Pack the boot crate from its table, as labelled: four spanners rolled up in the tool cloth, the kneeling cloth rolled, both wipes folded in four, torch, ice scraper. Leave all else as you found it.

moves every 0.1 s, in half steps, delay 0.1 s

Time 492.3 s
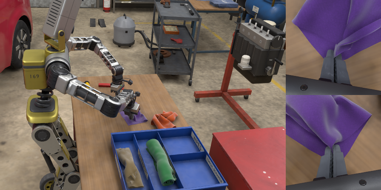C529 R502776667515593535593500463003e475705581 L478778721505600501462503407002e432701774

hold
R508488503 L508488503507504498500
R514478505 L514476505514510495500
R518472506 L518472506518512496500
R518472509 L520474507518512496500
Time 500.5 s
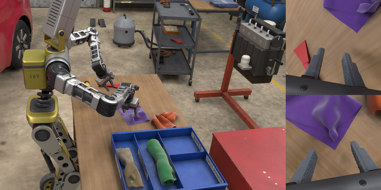C529 R499761659515592535593499462064e471698572 L465762734537587534437550441035e426689780

hold
hold
R502504501499500502503 L505500496496488502500
R502508501496500502497 L509500492492474501500
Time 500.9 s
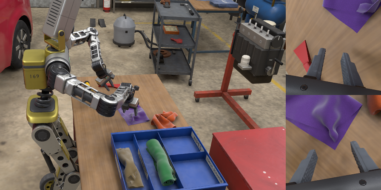C529 R499762659515592535593499462064e471698572 L465762734537587534437550440031e426689780

R502508501495500504500 L509500487489468502500
R500506503496500502492 L508500486488468503500
R502506504494500501500 L509498487488468503500
R502508501494502501500 L509498487489468502500
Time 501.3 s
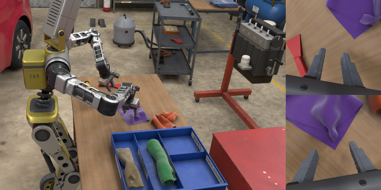C529 R500763660513594532593500462059e473698574 L467762731527590534452543423031e430690778

R502508501496502502500 L509500487489468502500e514498491
R500508503496500502497e506498512 L509500487488468503500e512502491
R500508503496500502500 L509498487488468503500e509506492
R500508503496500502500 L507498488489468502500e506506495
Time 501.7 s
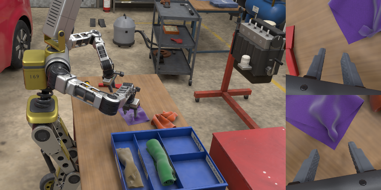C529 R500765660512595529592500462056e474698576 L469762729517593531471535411031e432691776

R500510503495500504500 L508500486487470501500e505504496
R502508501493502502496 L511498485487470501504
R503506500494502501500 L511498485488468503500
R502508501496500502500 L509498484488468503500
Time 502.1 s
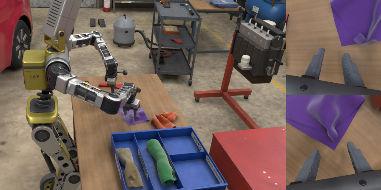C529 R500767661510596525592500461052e475699579 L471762726509596526493526404035e434692774

R502510501496500502500 L509500484489468502497
R502510501494500501497 L511500485489468502500
R502508501494500501500 L509500487488468503500
R500506503496502502500 L509500487488470503500
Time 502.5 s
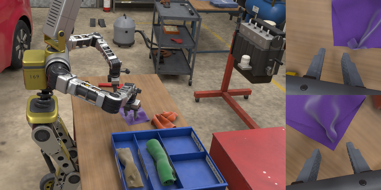C529 R500769661509597521592500461049e476699581 L473761722502598519516518403032e435694773

R500506503496502502500 L511500485487470501500
R502508501496500502497 L512500484487468501500
R500508503495500504500 L511504488490468500500
R500508503495500504500 L509512492492468497500
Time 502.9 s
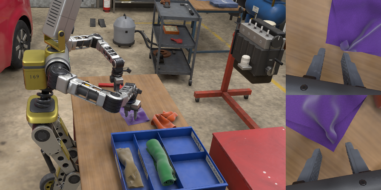C529 R501770661508598518592500460046e477700584 L475761719497600509538510408032e435696772

R500508503494502501500 L508516493494468495500
R499510502494502501496 L508518493492466494500
R500510500496500502500 L508518493492466494500e494510501
R502508501496500502500 L509518494494470495500e497506500
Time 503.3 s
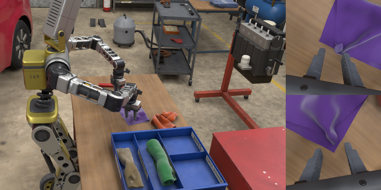C529 R501772662506599514591500459042e478700587 L477765718499600503559503420032e435699772

R502506501 L505512496497482498500
hold
hold
hold
R499506502 L500508500
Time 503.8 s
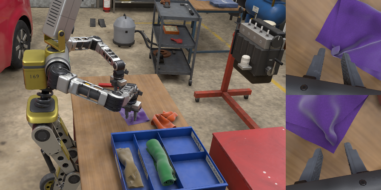C529 R501773662506599513591500459042e478701588 L478767717500600501568501427032e434700773

R500512503 L498514499
R500518503 L498518499
R502518501 L500518497498500499503
R500516500 L497520498
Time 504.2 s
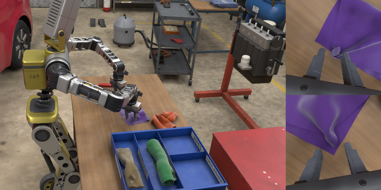C529 R501775662506599513591500459042e478702589 L477769717500600501568501427032e434701772

R500516503 L498520499499500502496
R500516503 L500518500
R502516501 L500516497
R500510500 L498510499
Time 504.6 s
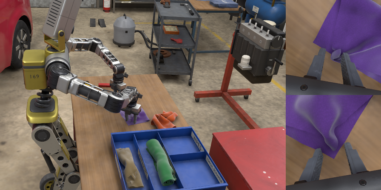C529 R501779663506599513591500459042e478704589 L477773716499600500568500427030e434703772

hold
hold
R500500500500500500490 L500500500498500499492
hold
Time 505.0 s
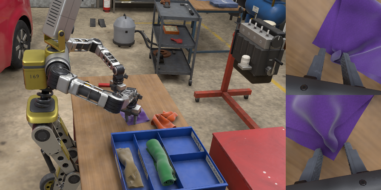C529 R501780663506599513591500459042e478704590 L477775716499600500568500426030e434704772

hold
hold
R500500500500500500489 L500500500500500500492
hold
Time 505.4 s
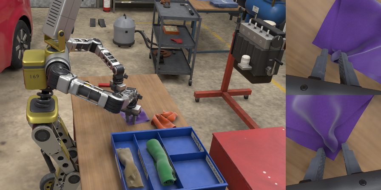C529 R501780663506599513591500459032e478704590 L477775716500600499568500426022e434704772

R500500500500500500489 L500500500500500500494
hold
hold
hold
R500500500500500500495 L500500500500500500495
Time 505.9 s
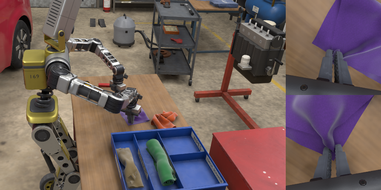C529 R501780663506599513591500459010e478704590 L477775716500600499568500426006e434704772

R500500500500500500495
hold
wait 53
R503486502 L504490508502490501500
R509472504 L508480516502482501500
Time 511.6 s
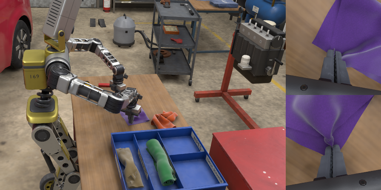C529 R501780663506599513591500459002e478704590 L477775716500600499568500426002e434704772

R512466507500498500500 L510474520500478500500
R514468505498496499500e507478508 L510474520501478498500
R514470505 L509474522501478498500
R514470505500498500500 L507474520500478500500
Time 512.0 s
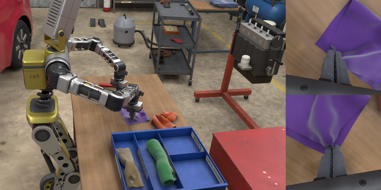C529 R503774664506599513592500460002e479701590 L479770720500600500578500437002e433702773

R515472506 L511476518500480500500
R520474507500496500500 L518480516502482501500
R524476508 L521482515502484501500
R527476510500496500500 L522480514500484500500
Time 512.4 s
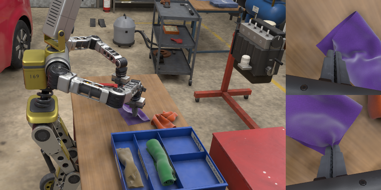C529 R507768665505599513593500462002e480698592 L482765724500600501586501449002e432700775

R525476511 L524480515500484500500
R523478509500498500500 L524480515500486500500
R525480511500498500500 L522480514500486500500
R525478511500496500500 L522480514500484500500
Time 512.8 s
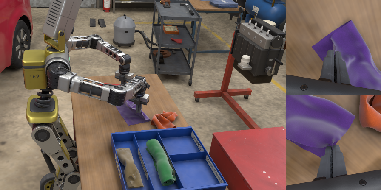C529 R512763667505599513593500464002e481696595 L487761727499600501591501459002e433698774

R525478511 L524482515500484500500e508484496
R525478511500498500500 L525484516501486498500
R526482512500498500500 L528486516501488498500
R529484511 L529490514500492500500
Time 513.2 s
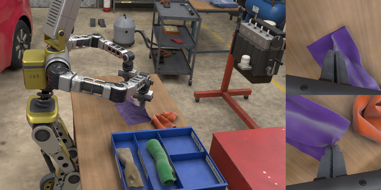C529 R517758669504599513594500466002e482694599 L492757730500600501595501469002e435695773

R529488511500496500500 L531492512500494500500
R531490512 L529494514500494500500
R531492512 L529492514500494500500
R532490514500498497500 L531492515500494500500
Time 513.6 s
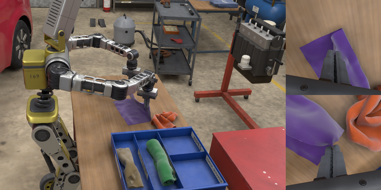C529 R524756671504599513595501468002e483694604 L498755733499600501597501475002e437695770

R531490512 L532492514501494498500
R528490513500498500500 L528494513501494498500
R517494507500498500500 L517496507
L508498503
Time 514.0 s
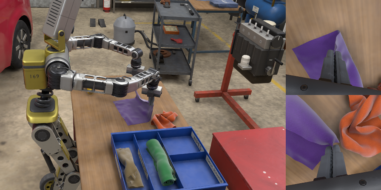C529 R530754674504599513595500469002e483693611 L504753736500600501598501479002e440694767

R500500500
hold
hold
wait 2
R489502495 L488502496498500496500
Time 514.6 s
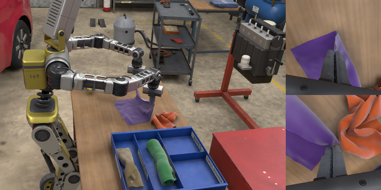C529 R531753675505599513595500470002e483693612 L505753736500600501598500479002e441694767

R478504489e500496473 L476502492498502493500
R473504485502502501500e501496468 L472502491496504492500
R475502487e500498470 L473504490496504492500
R475504487e498498469 L471506489497504490500
